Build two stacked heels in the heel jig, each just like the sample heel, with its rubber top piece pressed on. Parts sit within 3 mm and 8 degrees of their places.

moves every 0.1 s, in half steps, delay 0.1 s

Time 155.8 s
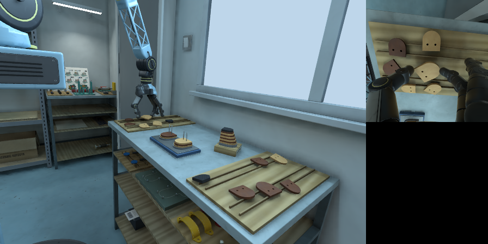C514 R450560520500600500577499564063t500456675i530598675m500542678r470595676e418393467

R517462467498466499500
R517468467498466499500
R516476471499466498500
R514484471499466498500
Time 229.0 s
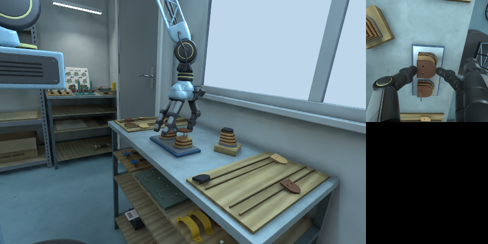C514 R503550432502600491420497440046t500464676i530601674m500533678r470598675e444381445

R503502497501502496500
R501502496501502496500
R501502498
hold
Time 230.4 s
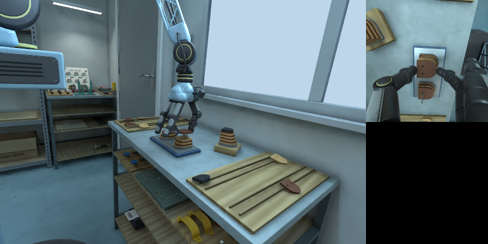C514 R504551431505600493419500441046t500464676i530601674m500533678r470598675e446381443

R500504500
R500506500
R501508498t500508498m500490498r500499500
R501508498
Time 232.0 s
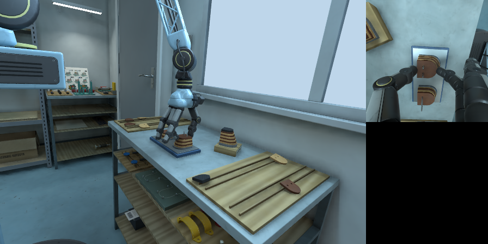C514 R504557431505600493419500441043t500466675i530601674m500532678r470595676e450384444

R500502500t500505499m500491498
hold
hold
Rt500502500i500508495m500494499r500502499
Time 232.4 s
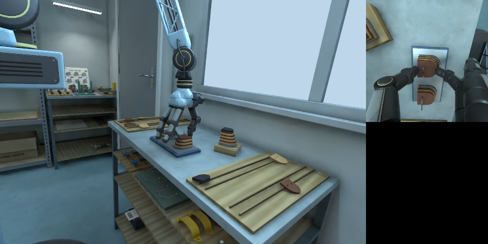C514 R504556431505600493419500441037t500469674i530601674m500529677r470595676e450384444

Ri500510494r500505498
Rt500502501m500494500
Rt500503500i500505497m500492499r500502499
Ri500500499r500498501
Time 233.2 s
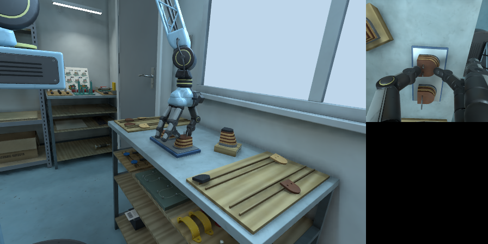C514 R504556431505600493419500441029t500474674i530604673m500526677r470596676e450383443

R500500500t500501502
Rm500502501
Rt500504500
Rt500505500
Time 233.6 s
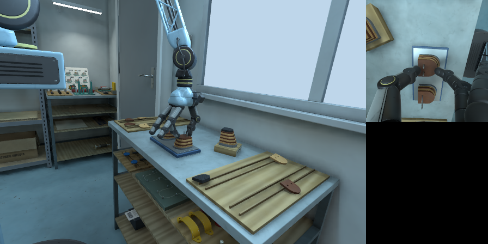C514 R504556431505600493419500441033t500473676i530623658m500529677r470623658e449383443

Rt500505500
Rt500492500
Rt500485500m500504501
R500504500t500480499m500508500
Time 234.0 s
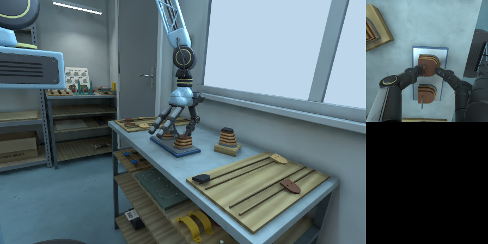C514 R504555431505600493419500441031t500476676i530625657m500530678r470625657e449383443

Rt500481499m500512500
Rt500491500m500514501
Rt500498500m500505500
hold
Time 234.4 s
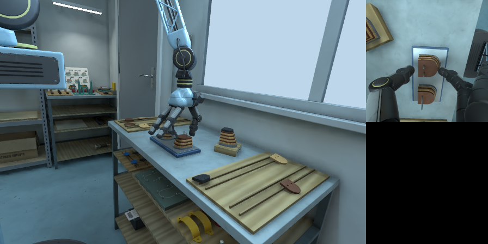C514 R504556431505600493419500441062t500456675i530625657m500541678r470625657e449383444

Rm500498500
hold
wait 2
R501494498t500496500m500504500
R503486497t500493500m500507500
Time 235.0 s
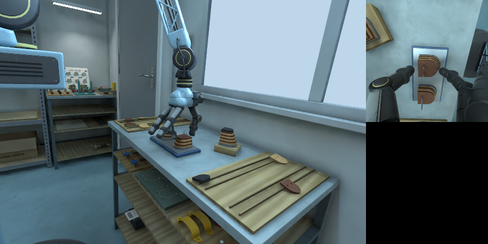C514 R504556431505600493419500441061t500457676i530625657m500541678r470625657e450383443

R508470494t500490500m500511500
R514456487502500501500t500488500m500512500
R534456474t500488500m500512500
R553468459502500501500t500489500m500510500
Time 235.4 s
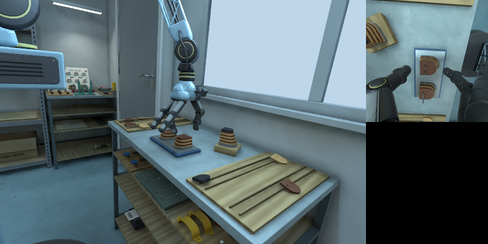C514 R506548429505600494419500441083t500446676i530625657m500553678r470625657e447379441

R568478450503500503500
R573484447
R566490450501500502500
R555494457502500501500
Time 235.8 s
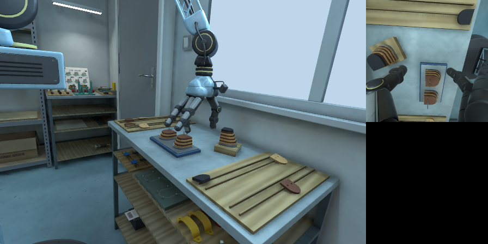C514 R521544418503600495419500441099t500438676i530625657m500560678r470625657e454379434

R540496469
R524498480502500501500
R510498492
hold
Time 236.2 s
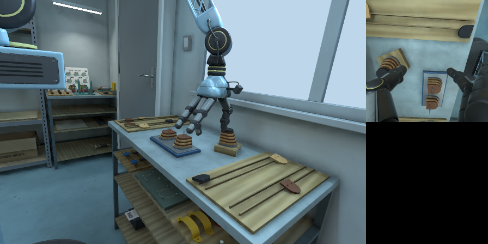C514 R528543412502600497419500441100t500438676i530625657m500560678r470625657e460380430

R500500500
hold
hold
R507502498t500496500m500504500
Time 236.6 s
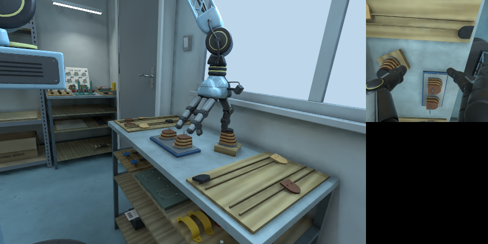C514 R529543412503600497419500441100t500438676i530625657m500560678r470625657e461380430

R517502492t500492500m500508500
R535506485t500489500m500510500
R551508479502500501500t500488500m500511499
R566508473t500488500m500511499
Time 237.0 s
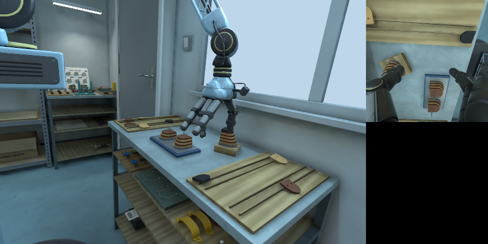C514 R534544410502600497419500441116t500430676i530625657m500569678r470625657e463382429

R573510468502502501500t500491501m500511500
R578510466504502501500t500492500m500507500
R579510464t500494500
R580510466502500501500t500497499
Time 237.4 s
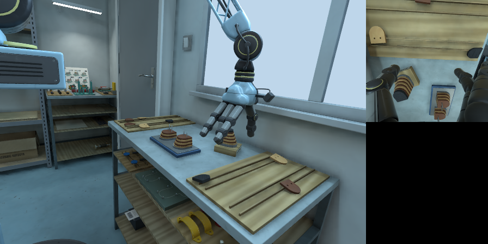C514 R550546403501600499419500441139t500419676i530625657m500581678r470625657e474389425

R578512474502500501500t500499500
R578518488502500501500
R576526502
R577534515
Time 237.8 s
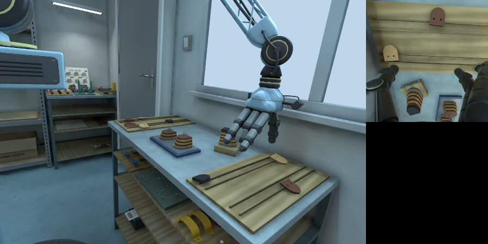C514 R568550399499600500419499441141t500417676i530625657m500581678r470625657e485400421

R573538520
R561540521
R542536522
R524526519
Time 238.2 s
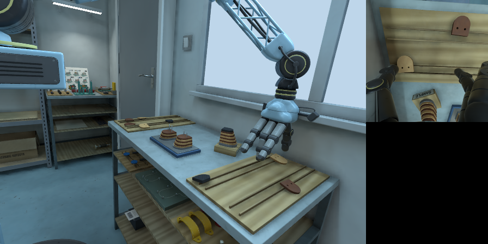C514 R582558403499600499419499441141t500417676i530625657m500581678r470625657e494415422

R511516511
R505508505
hold
hold
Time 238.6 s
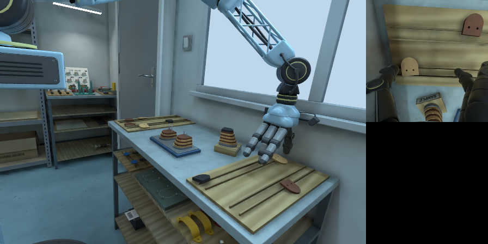C514 R585561405500600500419500441141t500417676i530625657m500581678r470625657e496420422

hold
R500502500
R502506501
R503510503
R505512504
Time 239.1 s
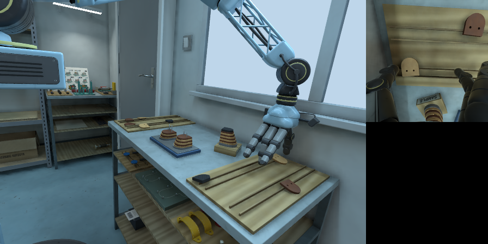C514 R585562406500600500419500441141t500417676i530625657m500581678r470625657e496420422

R505512504
R504510501
R502510501
R500512500
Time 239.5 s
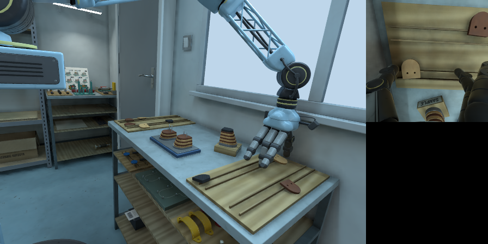C514 R586565406500600500419500441141t500417676i530625657m500581678r470625657e497422422

R498512501
hold
R498502499
hold
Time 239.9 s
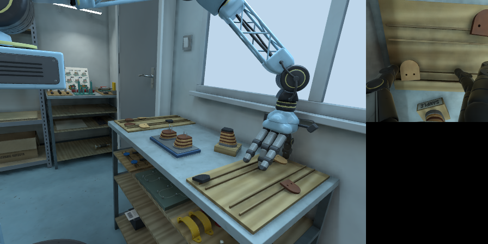C514 R586566406500600500419500441141t500417676i530625657m500581678r470625657e498424423

hold
Rt500502500m500498500
Rt500505500m500495500
Rt500509500m500492500
Rt500510500m500490500
Rt500509500m500489500
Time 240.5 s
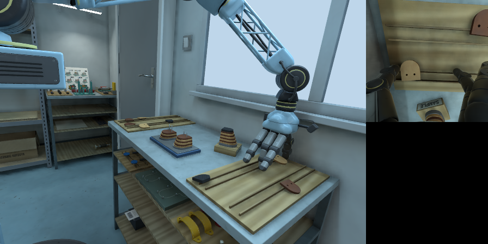C514 R586567406500600500419500441131t500421676i530625657m500576678r470625657e498424422

Rt500507500m500489500
Rt500506500m500489500
Rt500506499m500489500
Rt500507499m500488500
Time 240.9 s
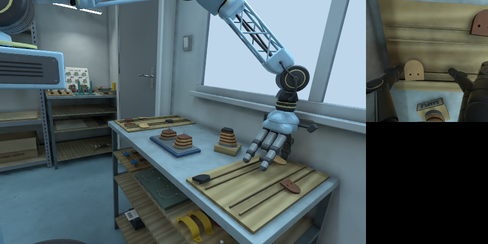C514 R586567406500600500419500441109t500430676i530625657m500563678r470625657e498424422

Rt500508499m500488500
Rt500509500m500488500
Rt500509500m500488500
Rt500509500m500489500
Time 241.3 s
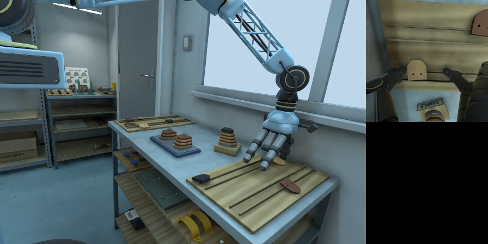C514 R586567406500600500419500441087t500438676i530625657m500549678r470625657e498424422

Rt500509500m500495500
Rt500509500m500496500
Rt500510500
Rt500511500
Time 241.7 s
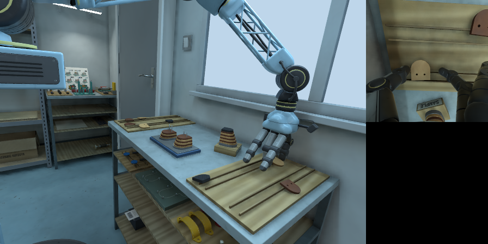C514 R586567406500600500419500441068t500448676i530625657m500540678r470625657e498424422

Rt500502500i500499500m500496499r500499501
Rt500503500i500497503m500491499r500495504
Rt500505499i500493506m500489498r500493506
Rt500501500i500501499m500503501r500501499
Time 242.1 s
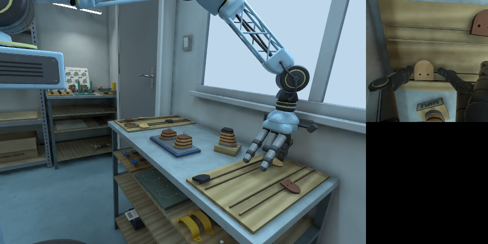C514 R586567406500600500419500441057t500455676i530624658m500535677r470623658e498424422

Rt500503500
Rt500503500
Rm500503500
Rt500502500
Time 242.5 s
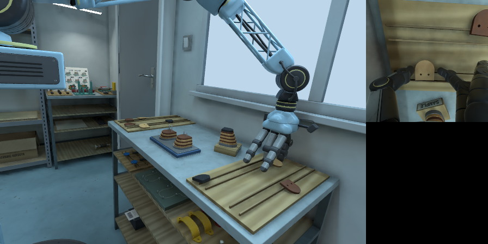C514 R586567406500600500419500441055t500458676i530620661m500536678r470624658e498424422

Ri500505496
hold
hold
hold
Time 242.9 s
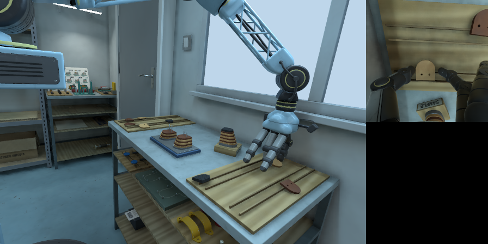C514 R586567406500600500419500441055t500460675i530623658m500538678r470624657e498424422

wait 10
R502500501
R502502501
hold
R500500500
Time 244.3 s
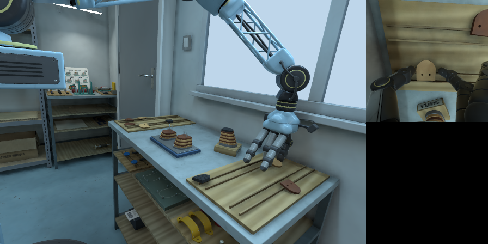C514 R586567406500600500419500441054t500460675i530625657m500538678r470624657e498424422

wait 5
R499500502t500501500m500499500
Rt500504500m500496500
hold
Rt500504500m500496500
Rt500504500m500496500
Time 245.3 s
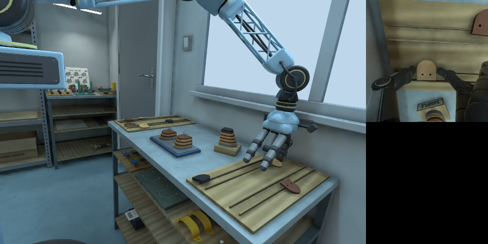C514 R586567406500600500419500441049t500463676i530625657m500535678r470624657e498424423

Rt500504500m500496500
Rt500501500m500499500
Rt500503500i500497502m500494499r500498502
Rt500506499i500493506m500490498r500493506
Ri500493506
R500500500t500507498i500492506m500489497r500492506
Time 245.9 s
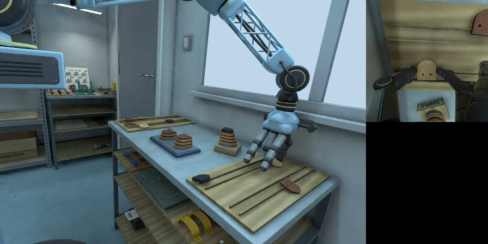C514 R586567406500600500419500441045t500465676i530621660m500532678r470621661e498424423

R500498500i500492506r500492506
R499490498500498500500i500492506r500492506
R493478496500496500500i500492505r500492505
R478462490500488500500t500507499i500492505r500492505
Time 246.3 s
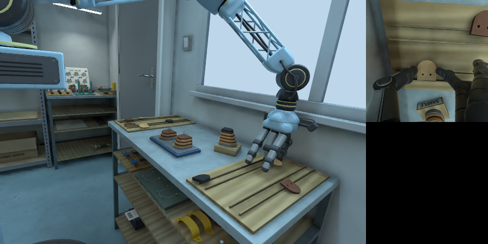C514 R585565406500600500420500441044t500465676i530612667m500532678r470611668e497423422

R461448485500478500500i500492505r500492505
R448446477501470498500i500492505r500492505
R443454472498466499500i500492504m500490498r500493504
R450466478498464499500
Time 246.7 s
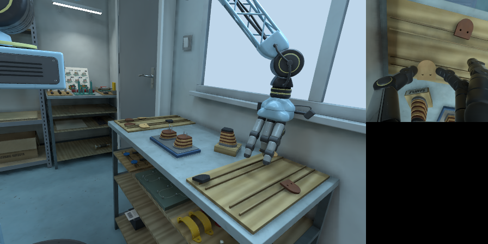C514 R576555402502600500432501427044t500465676i530602673m500532678r470602673e492410420

R460476489498462499500
R465484492498462499500i500497501r500498501
R466488495500462500500
R467488493500464500500
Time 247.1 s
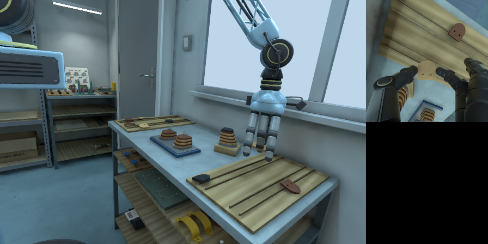C514 R567550400503600500456501410044t500465676i530596676m500532678r470598675e487398415

R467490491500464500500
R469490491500462500500
R471488492500464500500
R469488491500464500500
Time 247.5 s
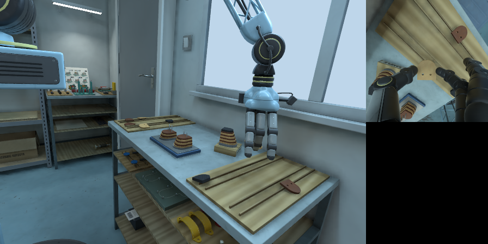C514 R560548398504600501483501401044t500465676i530595676m500532678r470598676e484391410

R471488492500462500500
R471490494500464500500
R467490493500464500500
R467488493501462498500
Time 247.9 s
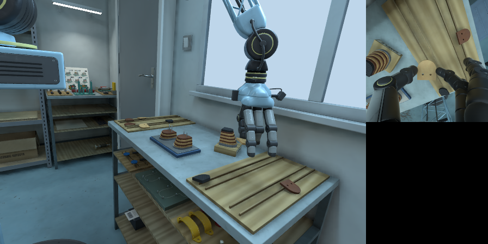C514 R554546396504600502511501401044t500465676i530595676m500532678r470598676e482385404

R467488493501462498500
R469490493500464500500
R472490496500464500500
R474492503502462499500
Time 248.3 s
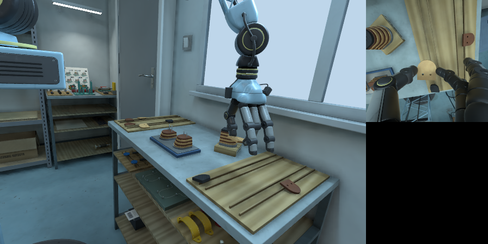C514 R547543395505600503539501408044t500465676i530595676m500532678r470598676e478379397

R471494507502464501500
R472496511502464501500
R470496517502462501500
R471498515502462501500
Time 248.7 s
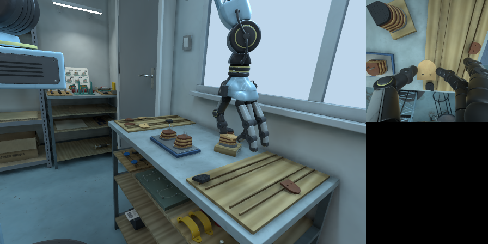C514 R541542397504600505564501423044t500465676i530595676m500532678r470598676e476376391

R472498513502464501500
R475498514502464499500
R477496516502462499500
R473496515502462501500
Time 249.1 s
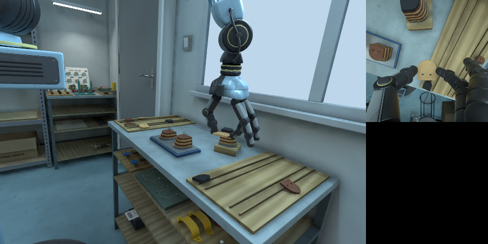C514 R535542400503600508583501444044t500465676i530595676m500532678r470598676e475373387

R473498515502464501500
R473498515502464501500
R474496518502464501500
R475496516502462501500
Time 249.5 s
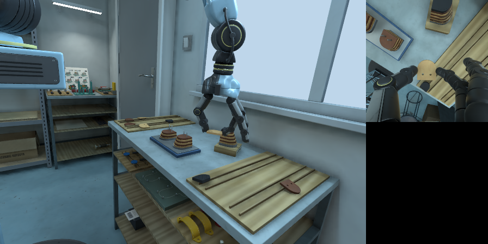C514 R529541404501600509595502470044t500465676i530595676m500532678r470598676e473372383

R473496513502462501500
R473496513504464501500
R471496515502464501500
R472496513502464501500
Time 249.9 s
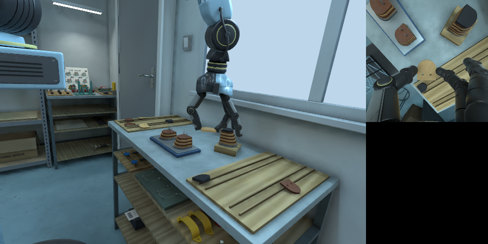C514 R523540407498599511600502498044t500465676i530595676m500532678r470598676e472370380

R473496515502462499500
R473496515502462499500
R475498516502464501500
R476498520501464502500
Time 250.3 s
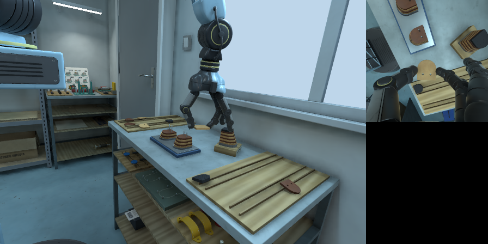C514 R517539410496599511596501527044t500465676i530595676m500532678r470598676e471369377

R477500523501462502500
R480500526502462501500
R482500526502464501500e507506496
R485500525501464502500e509506496
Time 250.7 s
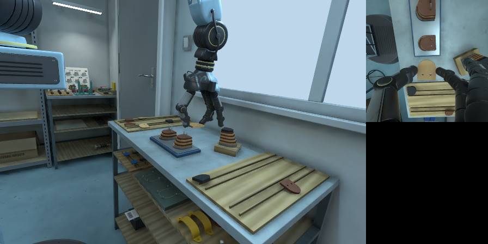C514 R512539415492599510584501554044t500465676i530595676m500532678r470598676e472369377

R484500527501462502500e508508500
R482500528501462502500e507508504
R480500528499464502500e507506506
R482502528499464502500
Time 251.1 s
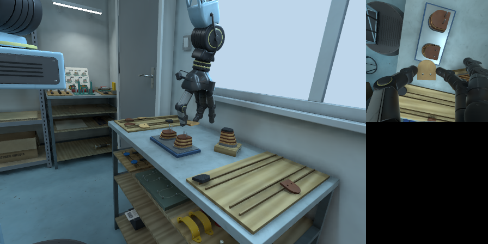C514 R508539421488599508566502575044t500465676i530595676m500532678r470598676e473371377

R482504528501462502500
R481502530502462501500
R482500528502464501500
R482500528501464502500
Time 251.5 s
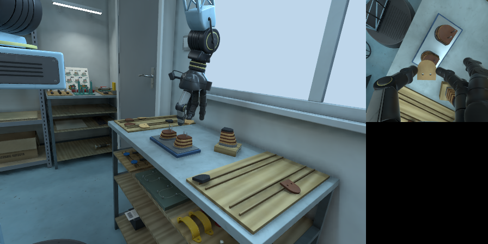C514 R504540427486599505541502591044t500465676i530595676m500532678r470598676e475372379

R482502526499462502500
R482500528499462502500
R480498528501464502500
R483500524502464501500
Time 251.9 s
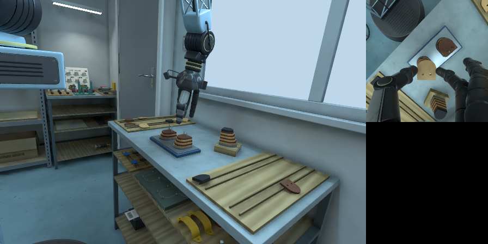C514 R500540433483599500514502599044t500465676i530595676m500532678r470598676e476374382

R483500524502462501500
R482500528501462502500
R482502528499464502500
R481506532499464502500
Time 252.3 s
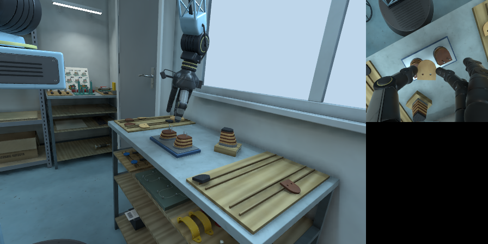C514 R496540439482598496485501599044t500465676i530595676m500532678r470598676e478376384

R479510540499462502500
R478514542499462502500
R479518540500464500500
R480524536500470500500
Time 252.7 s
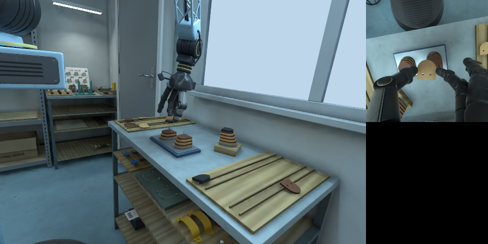C514 R492543447483598491457501590044t500465676i530595676m500532678r470598676e480379390

R484530529500476500500
R491528516500486500500
R494524507
R498512501
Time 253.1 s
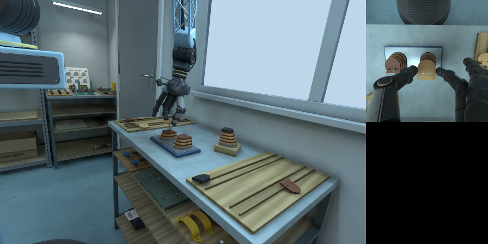C514 R489549452484598488444501583044t500465676i530595676m500532678r470598676e483384398

hold
R500500500
hold
R500500500500498500500
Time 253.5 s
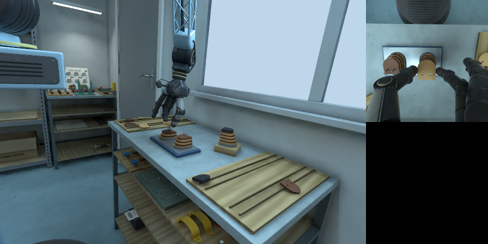C514 R489550453485598488444501583044t500465676i530595676m500532678r470598676e483385399

R498500499
R496502501
R496504501501500498500
R496504501501498498500
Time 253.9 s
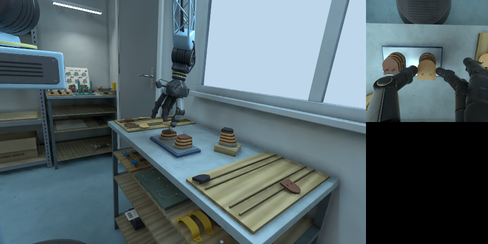C514 R488550453485598488444501583044t500465676i530595676m500532678r470598676e483385399

hold
hold
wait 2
R501500502
hold
